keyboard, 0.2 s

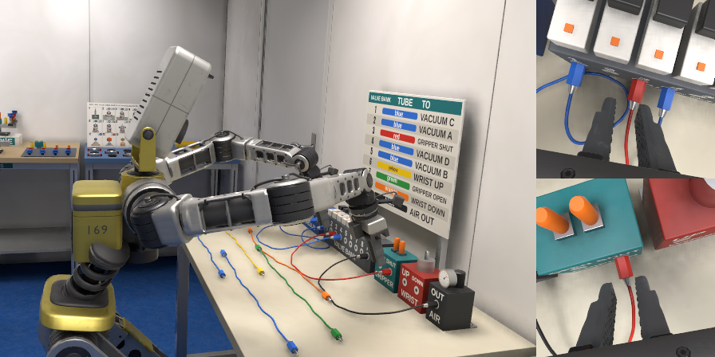R 297 437 1281, 35 93 10, 26 0 -97, 21. L 195 439 1596, 35 93 13, 35 0 -94, 21. Base. Camera 521, 1 19 98, 100 -6 0

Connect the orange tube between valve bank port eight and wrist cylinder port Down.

R> a17 r9 s4 e8 L> a21 r10 w10 q7
